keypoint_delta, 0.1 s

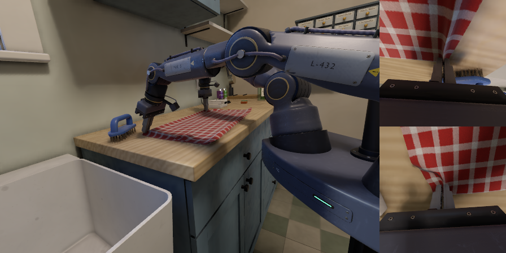R 96 152 1136, 0 100 0, -51 0 -86, 3. L -185 151 658, -41 88 25, -49 3 -87, 3. Camera 1095, -2 23 97, 100 8 0

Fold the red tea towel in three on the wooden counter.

R499500502502500505498500497 L498501499496498499501498507
